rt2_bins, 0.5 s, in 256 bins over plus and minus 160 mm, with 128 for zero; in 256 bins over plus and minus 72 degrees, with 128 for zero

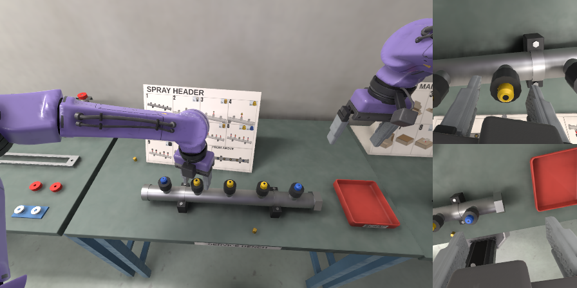R 502 -303 288, 0 0 -100, 0 -100 0, 94. L 453 90 129, -1 0 -100, 26 97 0, 56. Base. Head 5 46. Camera 131 6 627, 69 6 -72, 8 -100 0

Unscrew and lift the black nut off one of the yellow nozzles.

0 128 128 128 128 128 128 0 128 128 117 128 128 128 103 128 128 128 128 128
